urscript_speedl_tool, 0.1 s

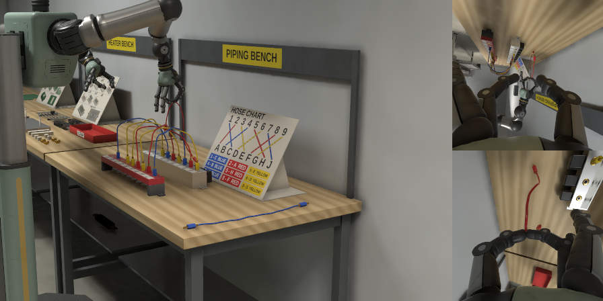R -216 356 2627, 20 96 18, -74 27 -62, 0, tips 0 -11 129, 23 77 145, 0 5 131, -23 78 145. L -535 311 2852, 59 61 -52, 66 0 75, 28, tips 0 24 145, 23 -103 129, 0 -22 146, -23 -102 129. Base. Camera 608, 0 21 98, 100 0 0

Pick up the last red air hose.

speedl(in_tool([0.146, 0.038, -0.073, 0.26, -0.08, -0.30]), a=5) # right
rq_move(254) # right
set_thumb([0.000, 0.000, 0.000]) # right
set_index([0.000, 0.000, 0.000]) # right
set_middle([0.000, 0.000, 0.000]) # right
set_ring([0.000, 0.000, 0.000]) # right
speedl(in_tool([0.000, 0.000, 0.000, 0.00, 0.00, 0.00]), a=5) # left
rq_move(199) # left
set_thumb([0.000, 0.000, 0.000]) # left
set_index([0.000, 0.000, 0.000]) # left
set_middle([0.000, 0.000, 0.000]) # left
set_ring([0.000, 0.000, 0.000]) # left
set_base([0.000, 0.000, 0.00])
